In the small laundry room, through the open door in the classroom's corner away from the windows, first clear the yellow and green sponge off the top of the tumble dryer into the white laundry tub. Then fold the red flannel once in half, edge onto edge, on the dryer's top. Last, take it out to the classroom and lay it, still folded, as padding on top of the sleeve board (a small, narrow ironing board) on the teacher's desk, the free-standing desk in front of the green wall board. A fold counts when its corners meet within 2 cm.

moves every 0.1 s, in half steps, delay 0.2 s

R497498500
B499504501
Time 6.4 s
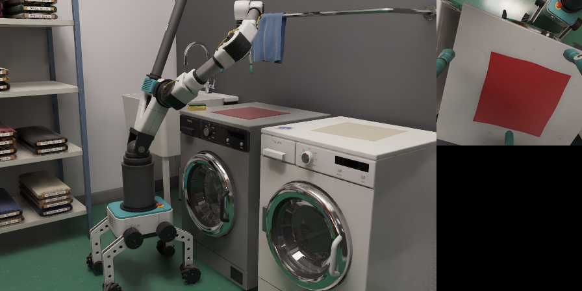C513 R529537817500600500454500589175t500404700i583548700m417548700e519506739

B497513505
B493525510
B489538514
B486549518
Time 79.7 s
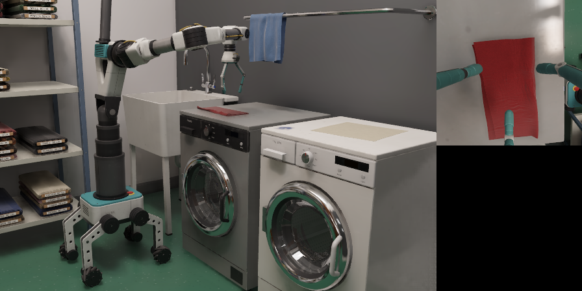C513 R514566848500600500400500503092t500448700i546526700m455526700e473497768

R392524543500530500500
R386526546500530500500e506496514
R385526547501530501500e508492518
R386526546501530501500e510488525
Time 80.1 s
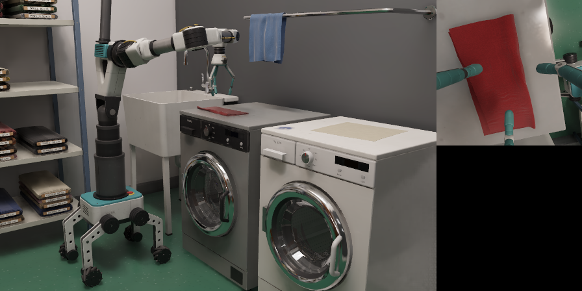C513 R500569854501600500401501517092t500448700i546526700m455526700e474498769

R389526543501530501500e511488529
R400530539501528501500
R415536534500524503500
R441544527500518503500
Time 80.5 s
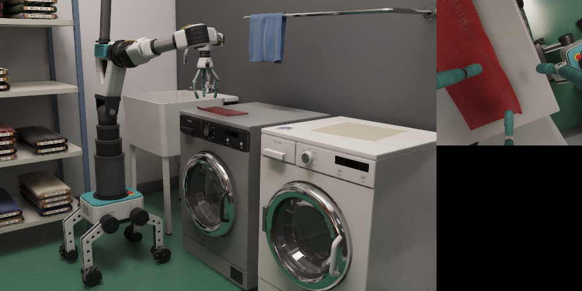C513 R481574862501600500406501534092t500448700i546526700m455526700e476495774

R464548519
R484548512
R495542506500502500500
R500528503
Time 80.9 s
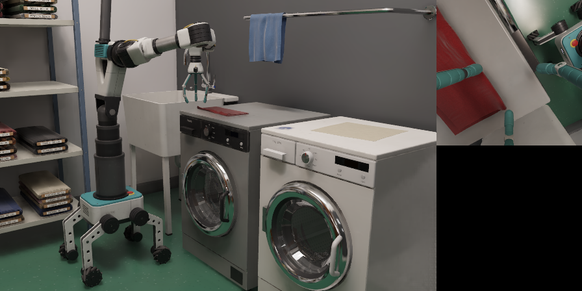C513 R469582867500600500411500545092t500448700i546526700m455526700e479494780

hold
hold
hold
R502500504
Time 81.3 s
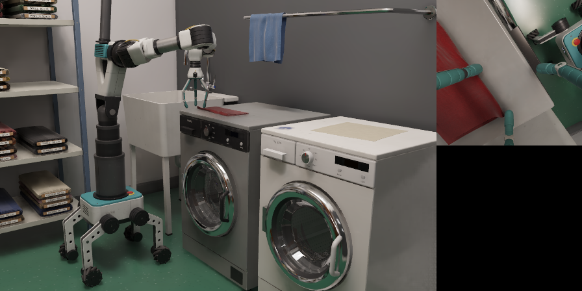C513 R469587868500600500411500546092t500448700i546526700m455526700e480496782

R507502507
R512504511
R513504512
R513502512
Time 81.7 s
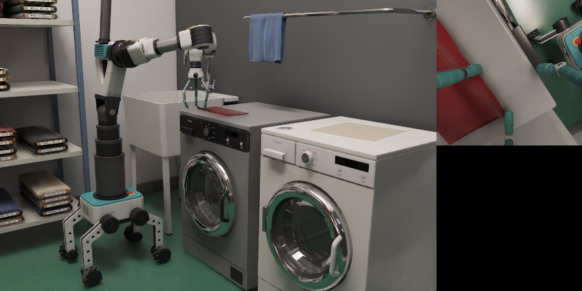C513 R470588868500600500411500546092t500448700i546526700m455526700e480496783

R515502511
R513504509
R513506509e502500504
R512506511e502496504
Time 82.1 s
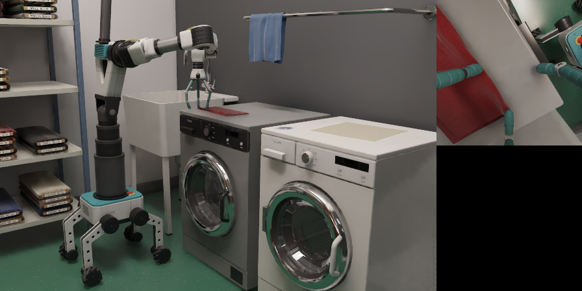C513 R473589870500600500411500546092t500448700i546526700m455526700e481497784

R512506511e502498507
R512504511
R513504512
R513502512
